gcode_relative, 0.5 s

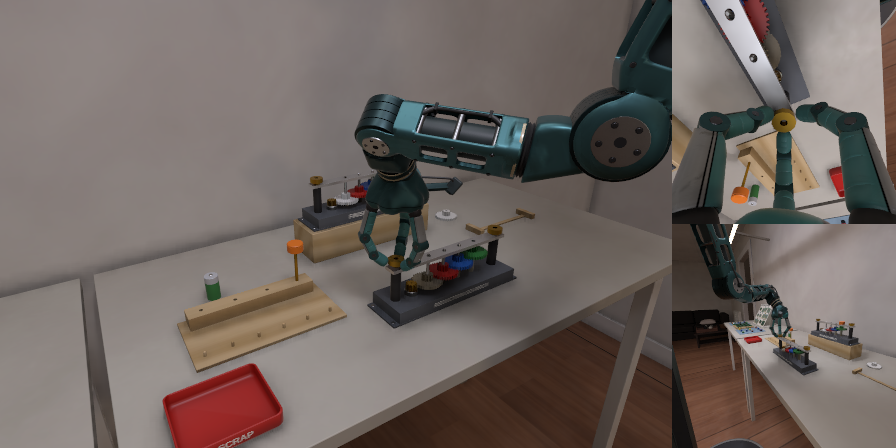R 396 177 908, 0 0 -100, -63 77 0, 28, tips 0 -22 151, 21 12 151, -18 10 151. Base. Camera -151 546 1257, 83 -39 -40, -44 -90 -3

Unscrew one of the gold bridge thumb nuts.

G91 G1 X0.1 Y-0.3 Z0.7 A-0.3 B-0.3 C-24.9 S27.1
M100 (middle) -0.4 0.2 1.2
